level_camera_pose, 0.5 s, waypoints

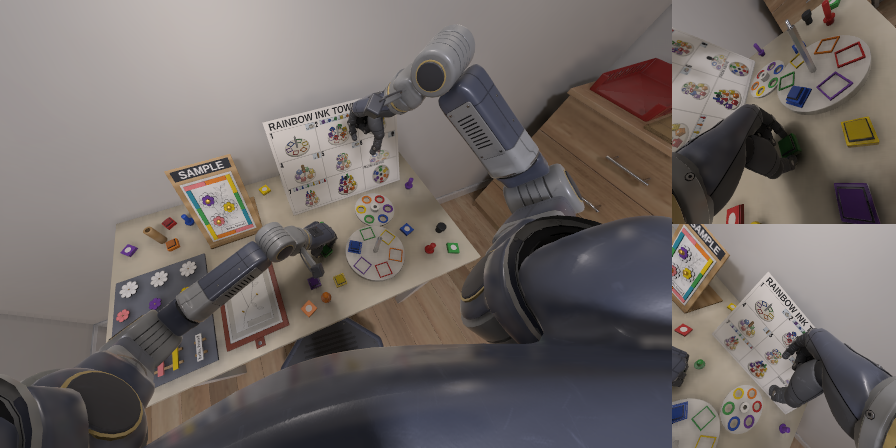R 67 370 438, 0 100 0, -64 0 77, 31, tips 15 15 124, 15 79 125, 6 44 74, -10 40 66, -22 39 60. L -35 646 279, 2 100 1, -72 2 -69, 17, tips 15 -25 125, 15 -71 125, 6 -43 74, -10 -41 66, -22 -40 59. Base. Head -15 60. Camera 661, 0 87 50, 100 0 0
R517593359500600500436500577031t500500500i500500500m500500500r500500500l500500500 L491661320502600501428502431017t500500500i500500500m500500500r500500500l500500500 B500500500 E500500

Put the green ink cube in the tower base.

R517592359500600500436500577031m500500499r500500499 L493657321502600501427502432001t500489498i501511498m500500494r500500495l501500496
